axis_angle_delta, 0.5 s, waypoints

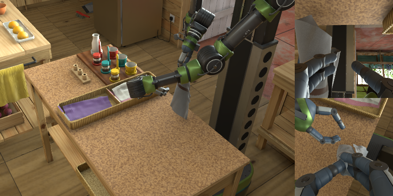R 329 -22 312, 18 -14 -97, -90 -43 -10, 0, tips 0 -4 142, 12 3 144, -12 4 145. L 387 -72 170, -85 6 -52, -11 -99 6, 26, tips 0 22 146, 12 -21 147, -12 -21 147. Base. Camera 1273 999 1183, -47 -63 -61, -82 57 3

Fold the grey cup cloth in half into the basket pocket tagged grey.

right position: 0.0 0.0 0.0; thumb: 0.0 1.3 -0.7; index: 0.0 -1.0 -0.5; middle: 0.0 -1.1 -0.6
left position: 4.2 2.5 0.5; rotation: 0.01 -0.04 1.00 12.2; gripper: 2.4; thumb: 0.0 -0.1 0.0; index: 0.0 0.0 0.0; middle: 0.0 0.1 0.0
base: 0.0 0.0 0.0
